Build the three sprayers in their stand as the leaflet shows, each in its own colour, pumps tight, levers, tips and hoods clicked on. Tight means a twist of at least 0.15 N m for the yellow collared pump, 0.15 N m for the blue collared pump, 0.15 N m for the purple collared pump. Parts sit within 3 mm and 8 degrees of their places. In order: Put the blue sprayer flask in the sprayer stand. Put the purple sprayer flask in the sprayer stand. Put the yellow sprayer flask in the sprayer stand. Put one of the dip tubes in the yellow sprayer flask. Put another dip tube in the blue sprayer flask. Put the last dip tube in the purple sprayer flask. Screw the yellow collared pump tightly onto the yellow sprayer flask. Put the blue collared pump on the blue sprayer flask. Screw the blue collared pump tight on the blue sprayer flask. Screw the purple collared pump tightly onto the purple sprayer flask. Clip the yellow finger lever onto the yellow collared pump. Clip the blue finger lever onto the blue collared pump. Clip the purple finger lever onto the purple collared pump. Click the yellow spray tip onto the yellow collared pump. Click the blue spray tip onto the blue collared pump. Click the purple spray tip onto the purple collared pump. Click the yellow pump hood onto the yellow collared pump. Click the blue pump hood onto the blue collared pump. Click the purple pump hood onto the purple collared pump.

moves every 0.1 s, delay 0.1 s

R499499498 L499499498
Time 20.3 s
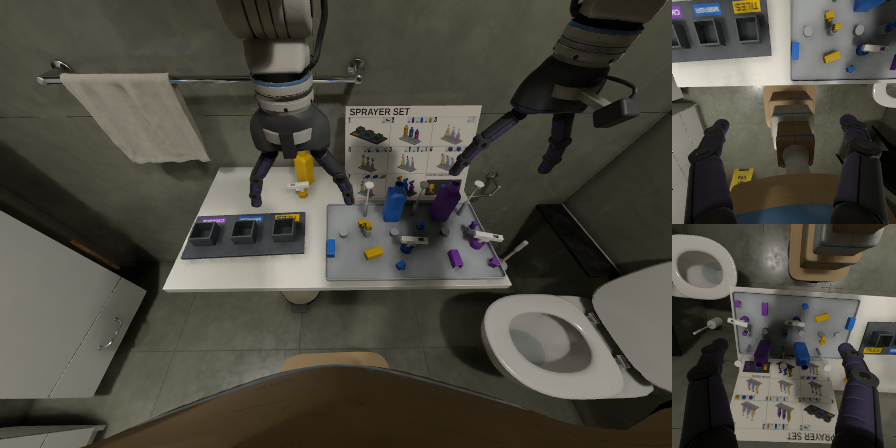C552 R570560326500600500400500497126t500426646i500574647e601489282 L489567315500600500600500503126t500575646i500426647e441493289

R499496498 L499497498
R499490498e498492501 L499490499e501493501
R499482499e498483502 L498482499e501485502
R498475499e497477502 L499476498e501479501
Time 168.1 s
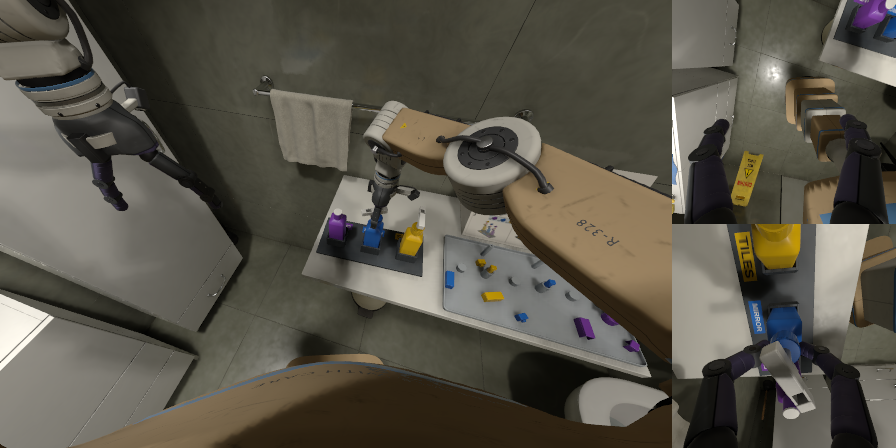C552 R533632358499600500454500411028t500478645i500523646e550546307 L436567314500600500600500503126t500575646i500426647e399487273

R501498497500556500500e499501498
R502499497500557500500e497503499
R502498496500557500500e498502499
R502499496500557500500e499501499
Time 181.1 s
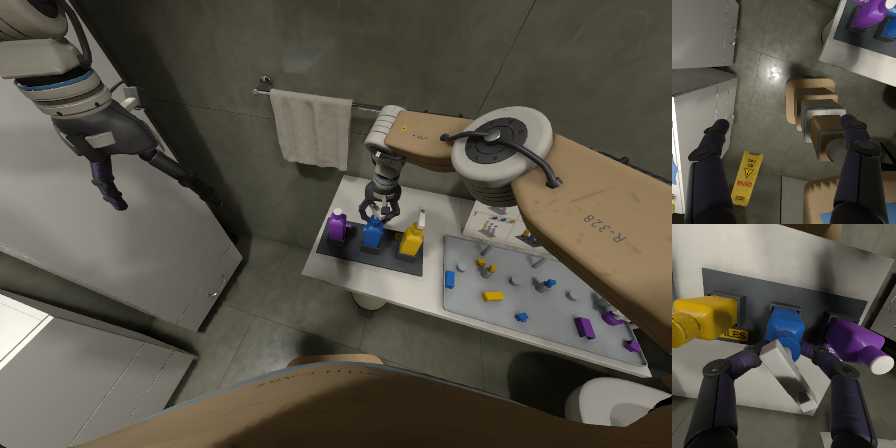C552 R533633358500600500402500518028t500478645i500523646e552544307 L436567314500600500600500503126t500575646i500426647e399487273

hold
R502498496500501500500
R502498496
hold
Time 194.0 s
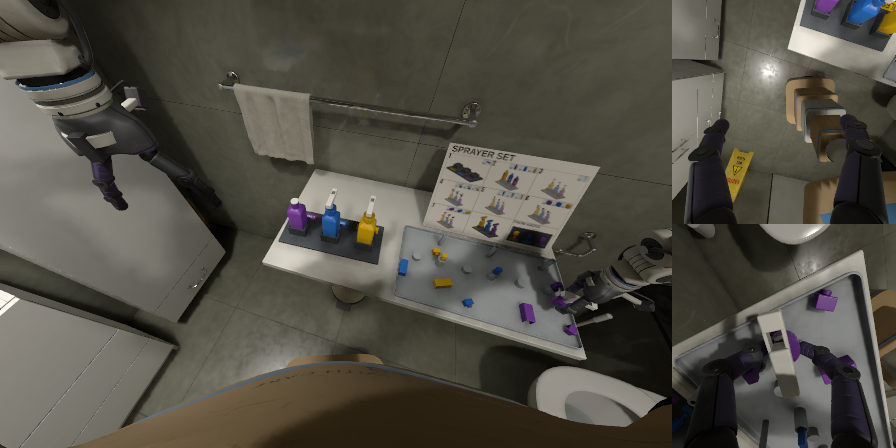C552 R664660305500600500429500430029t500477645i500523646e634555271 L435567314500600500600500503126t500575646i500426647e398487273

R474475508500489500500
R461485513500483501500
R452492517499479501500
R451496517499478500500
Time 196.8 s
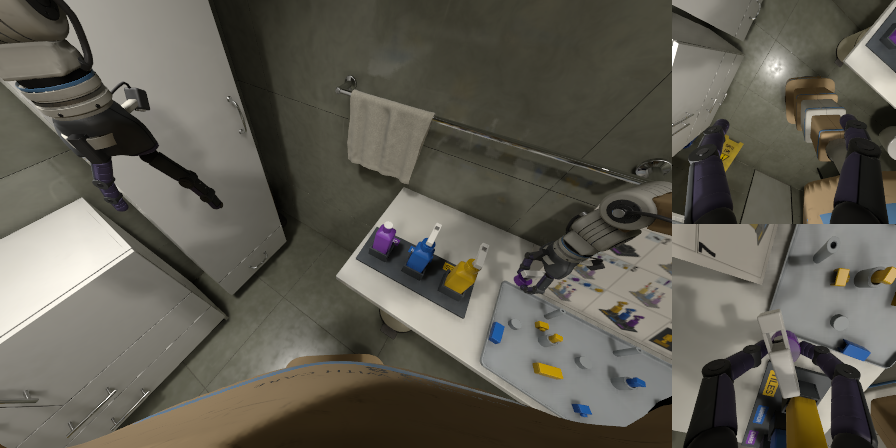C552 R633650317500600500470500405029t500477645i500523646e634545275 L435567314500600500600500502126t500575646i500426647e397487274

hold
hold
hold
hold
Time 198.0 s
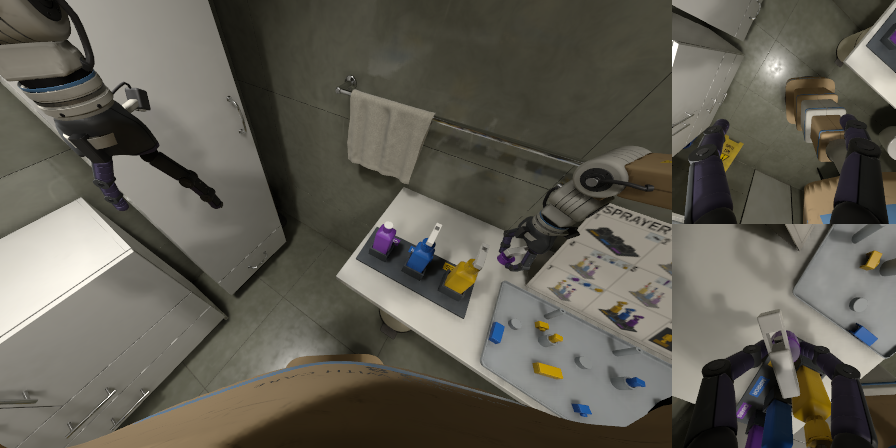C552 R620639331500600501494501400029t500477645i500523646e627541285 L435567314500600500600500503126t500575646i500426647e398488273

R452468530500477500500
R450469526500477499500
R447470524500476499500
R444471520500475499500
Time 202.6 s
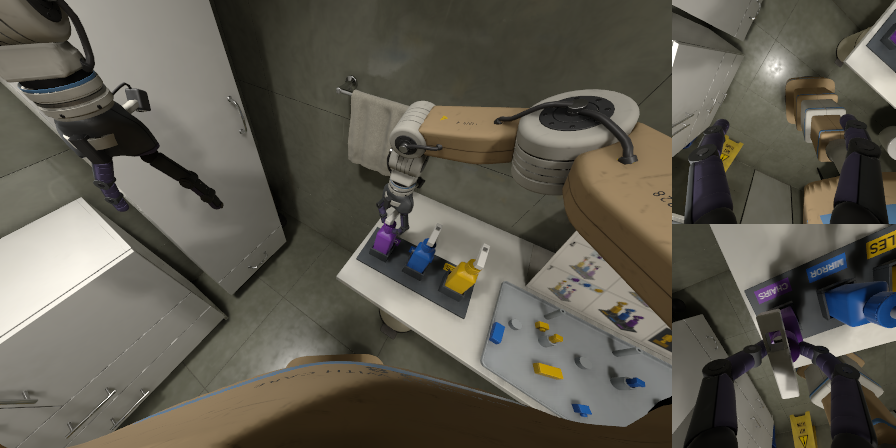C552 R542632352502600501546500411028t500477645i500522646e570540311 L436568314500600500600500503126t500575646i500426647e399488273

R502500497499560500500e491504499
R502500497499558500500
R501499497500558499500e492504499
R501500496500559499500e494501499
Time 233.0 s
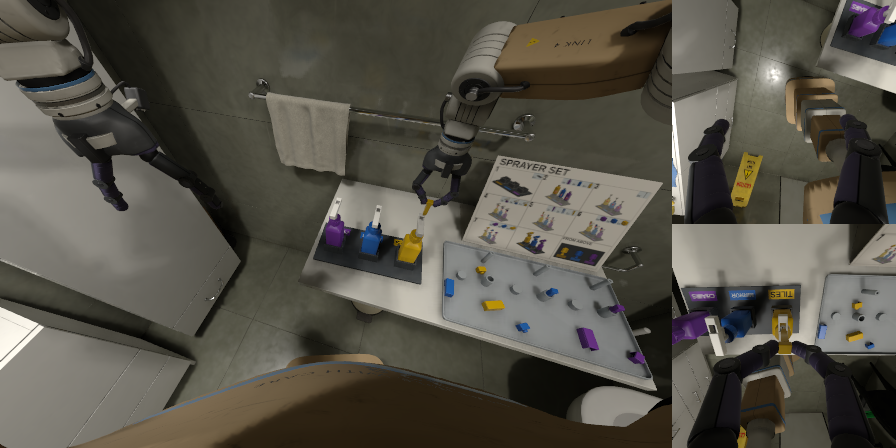C552 R562605350502600496595497468011t500487646i500515647e584516306 L436567314500600500600500503126t500575646i500426647e398487273

hold
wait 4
Rt500508497i500485494
hold
R500501498500499500500t500512495i500480491
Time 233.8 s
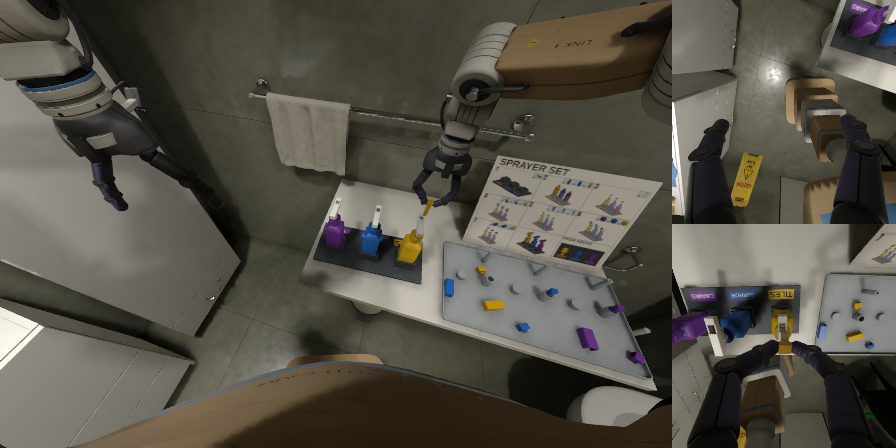C552 R562605350502600496595497468011t500487646i500514647e584516306 L436567314500600500600500503126t500575646i500426647e398487273

R499505499501498500500t500516493i500476488
R499508499501498500500i500475488
R500510499501499500500
R501512498
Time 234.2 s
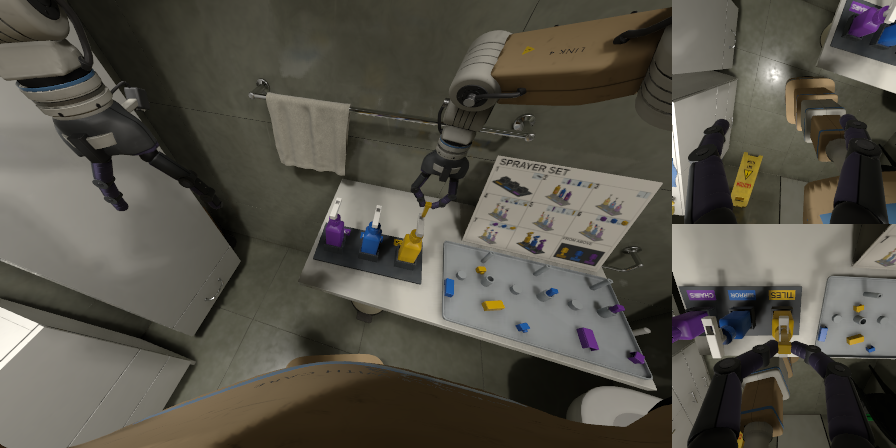C552 R562608350502600497596497471010t500487646i500514646e584517306 L436567314500600500600500503126t500575646i500426647e398487273

R501512498e501515504
R500513498
R500515498
R500515499
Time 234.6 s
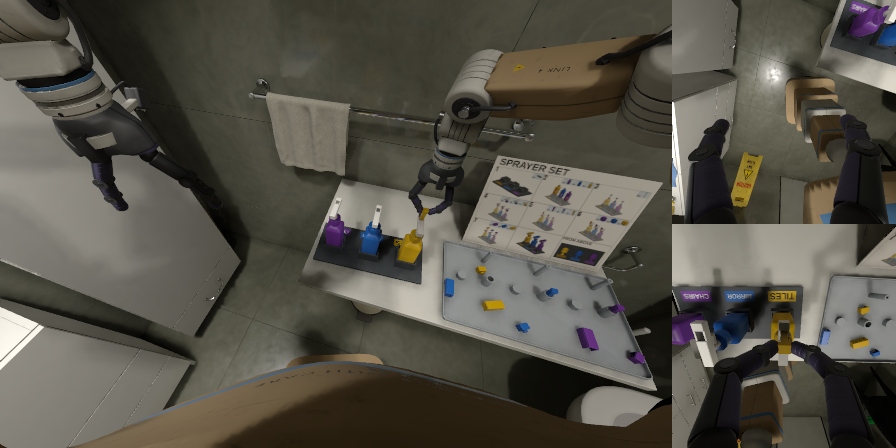C552 R562614350502600497596497471010t500487646i500514646e585522307 L436567314500600500600500503126t500575646i500426647e398487273

R500514499
R500512498
R501509498
R501505498
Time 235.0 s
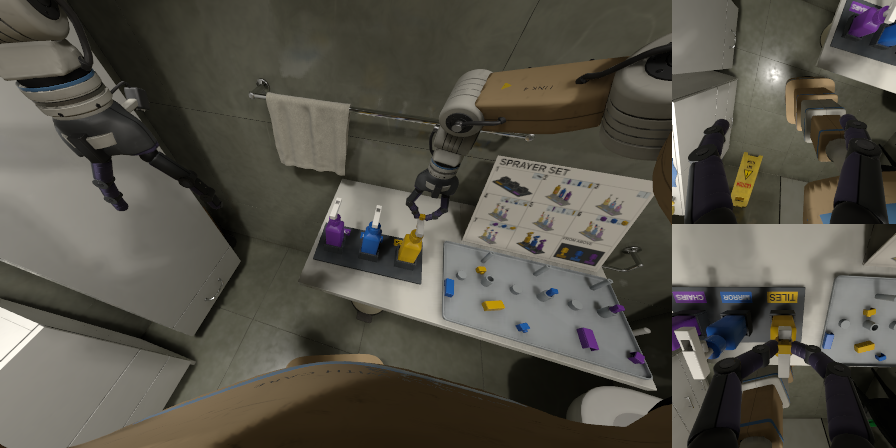C552 R562620350502600497596497471010t500487646i500514646e585526308 L436567314500600500600500503126t500575646i500426647e398487273

hold
hold
R500498498
R500495498
R501492499
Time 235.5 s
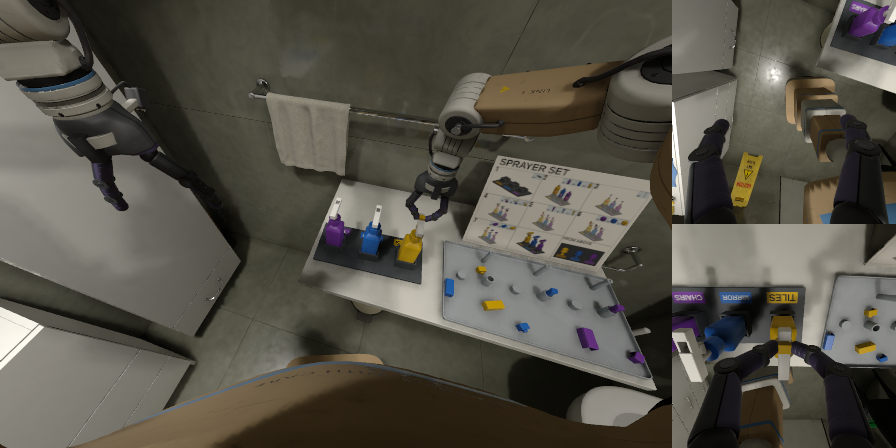C552 R562621350502600497596497471010t500487646i500514646e585526309 L436567314500600500600500503126t500575646i500426647e399487273

R501490499
hold
hold
hold
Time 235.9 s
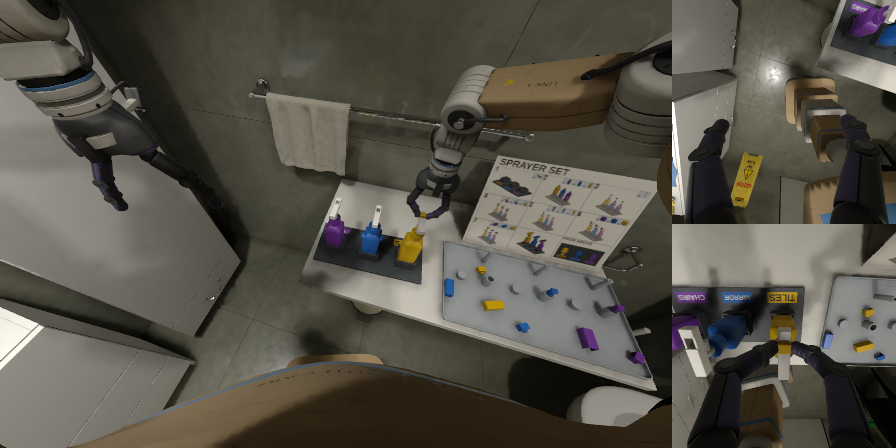C552 R562618351502600497596498471010t500487646i500514646e585525308 L436567314500600500600500503126t500575646i500426647e398487273

R500501498
R500504498t500520490i500471484
R500505498t500521489i500470483
R501503498t500516493i500476489
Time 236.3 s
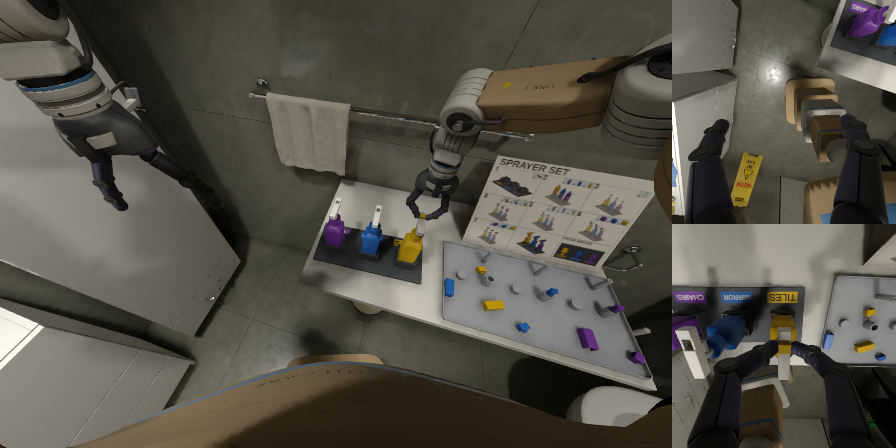C552 R562620350502600497596497471010t500487646i500514646e585526308 L436567314500600500600500503126t500575646i500426647e398487273

R501501498t500505498i500491497
Rt500499500i500501500
Rt500497500i500503500
R500499499t500495500i500505500
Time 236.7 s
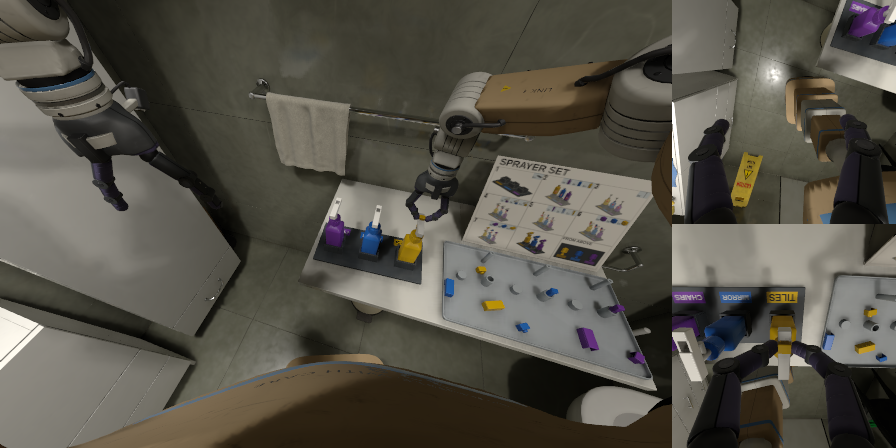C552 R562621350502600497596497471013t500486646i500515647e585526308 L436567314500600500600500503126t500575646i500426647e398487273

Rt500493500i500506500
Ri500504500
Rt500498500
R500497498
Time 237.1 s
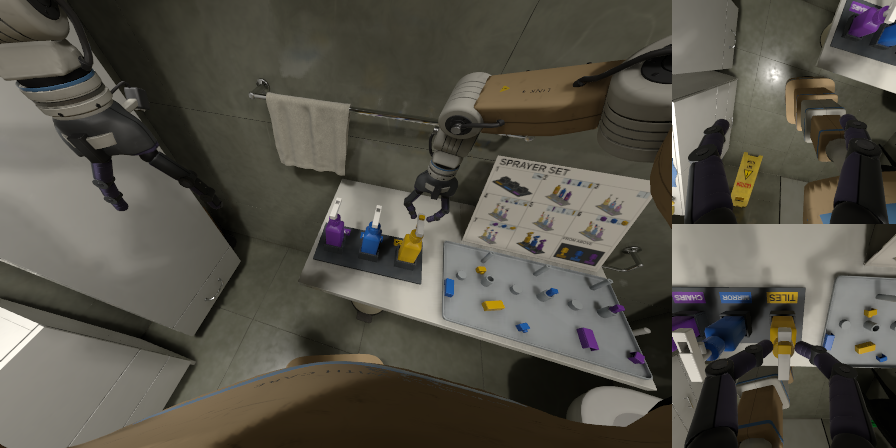C552 R562621350502600497596497471025t500479646i500521647e585526308 L436567314500600500600500503126t500575646i500426647e398487273

R501487498
R503478497500502500500t500498500i500501500
R512478493500510500500t500498500
R522484490500520500500
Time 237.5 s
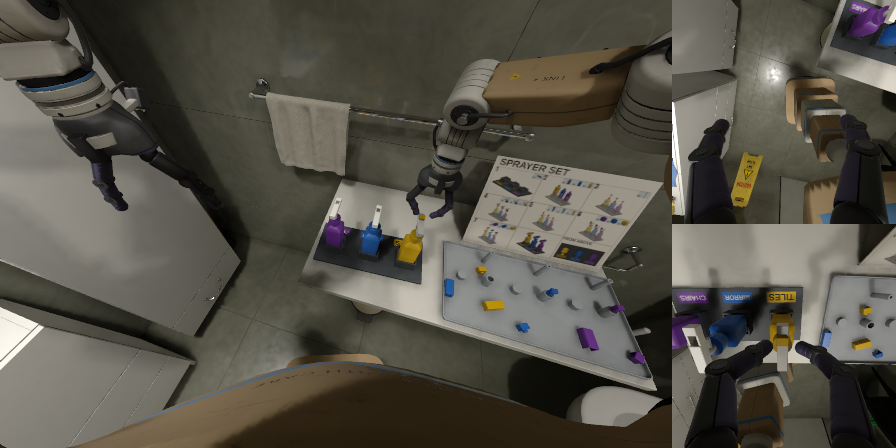C552 R563615350502600498595498468026t500478646i500521647e586524308 L436567314500600500600500503126t500575646i500426647e399487273

R534495486501531499500
R542505482501539499500
R549515479500544500500
R554520477500549499500
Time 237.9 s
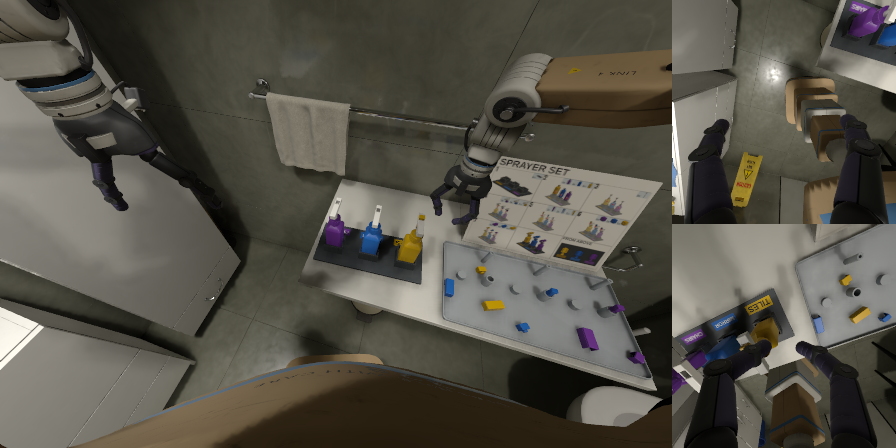C552 R578615344501600498569498427028t500477646i500522647e600523303 L436567314500600500600500503126t500575646i500426647e398487273

R555522476501551499500
R555523476501551499500
R555523476501552499500
R555523477501552499500
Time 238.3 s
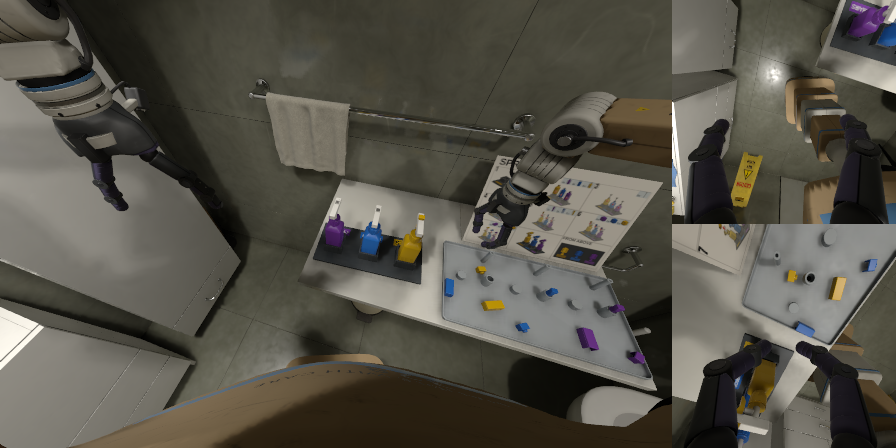C552 R601625335501600498501498400028t500477646i500522647e619531293 L436567314500600500600500503126t500575646i500426647e398487273

R555522477501551499500e525514474
R553522478501550499500 Le502500502
R553522478501550499500
R555523476500552499500
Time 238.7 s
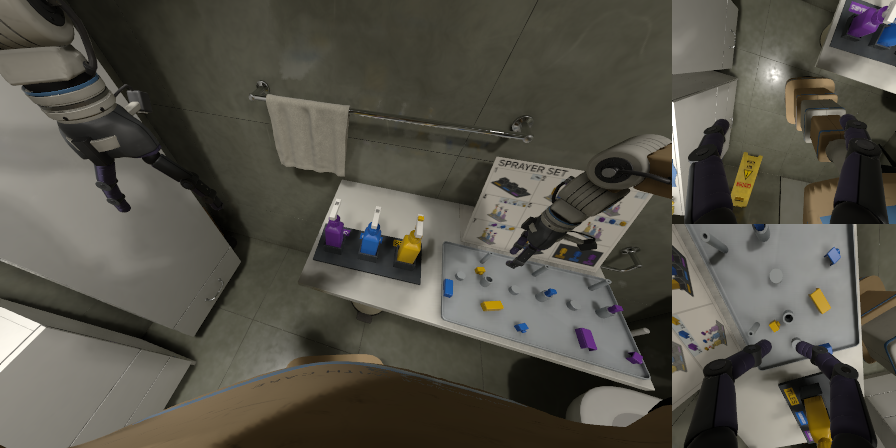C552 R624636325500600499432500427028t500477646i500522647e631538281 L435568314500600500600500503126t500575646i500426647e398487274

R554521477501551500500
R553522477501550500500e506511488
R547519480501545499500
R539514484501537499500
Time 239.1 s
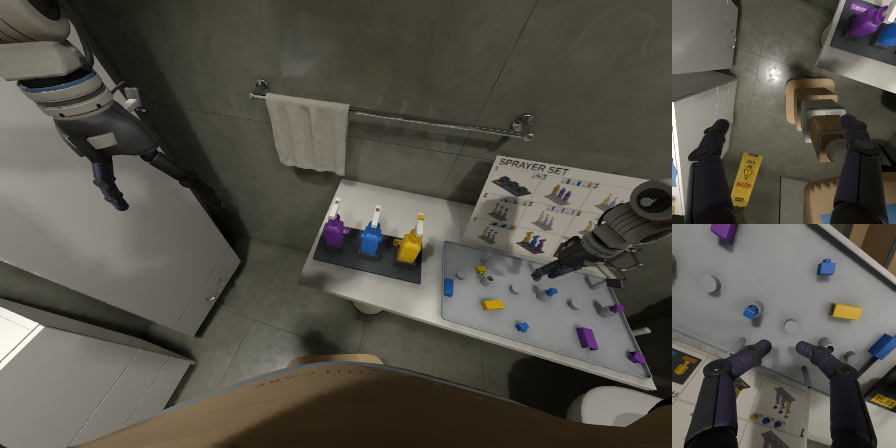C552 R647646316499600499400499492028t500477646i500522647e635545273 L435567314500600500600500503126t500575646i500426647e398488273

R529511487500528499500
R520507491500519499500
R509502495501510499500
hold
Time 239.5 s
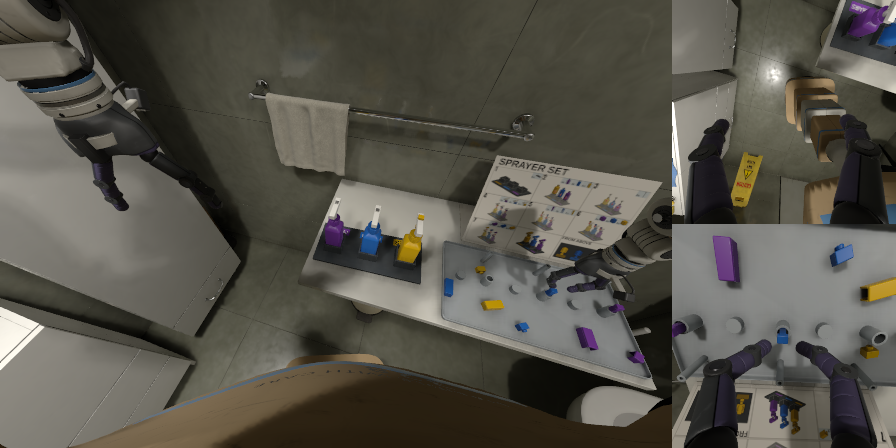C552 R659650311500600499404500529028t500477646i500522647e635549272 L435567314500600500600500503126t500575646i500426647e398488273

R499498498
R499498499500500500500
hold
hold
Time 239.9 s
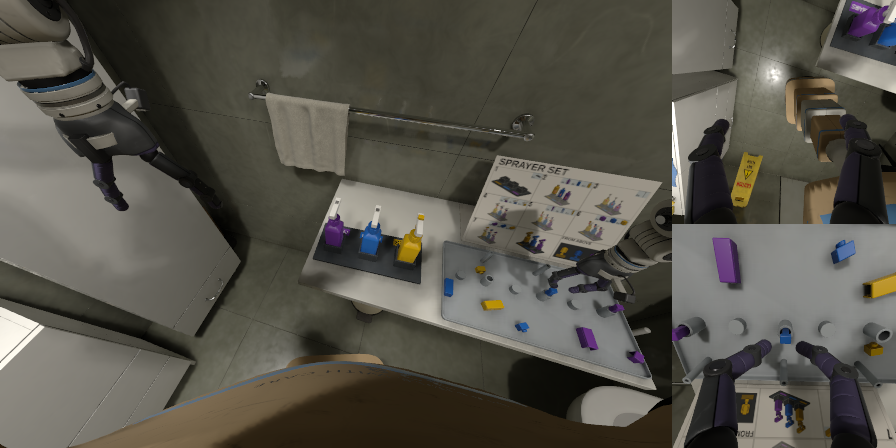C552 R659650312500600500405500531028t500477646i500522647e635549272 L435567314500600500600500503126t500575646i500426647e398488274

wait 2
R498498498
R497498499
R497498499
hold
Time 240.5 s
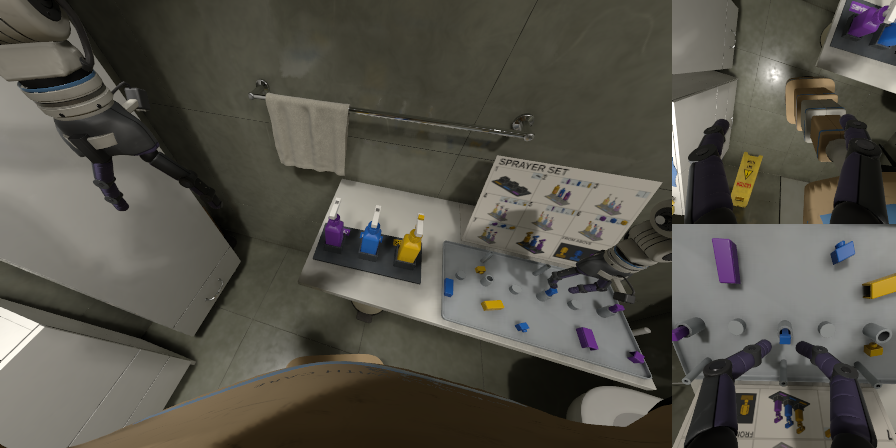C552 R659651311500600500405500531028t500477646i500522647e635549271 L435567314500600500600500503126t500575646i500426647e398488274

hold
R498506501
R498514503500499500500
R498516502
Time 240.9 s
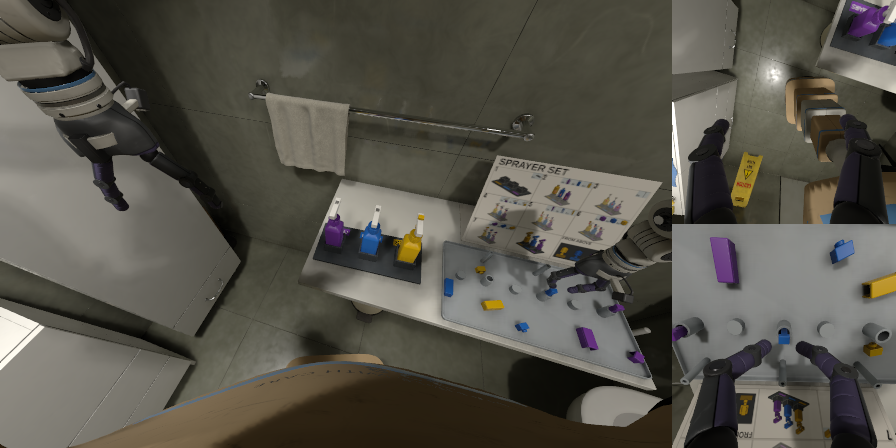C552 R659652312500600500405500531028t500477646i500522647e635550272 L435567314500600500600500503126t500575646i500426647e398488274

R499513500
R499506499
hold
hold
